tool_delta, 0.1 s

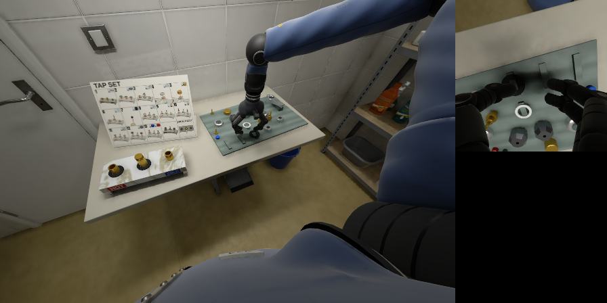R 100 531 581, -1 100 0, -99 -1 -12, 52, tips 0 -38 162, 15 37 163, -15 36 163. Base. Camera 590, 0 77 64, 100 0 0

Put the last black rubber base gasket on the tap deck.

R488464507501499501501t500500501i500500500m500500500 B500500500
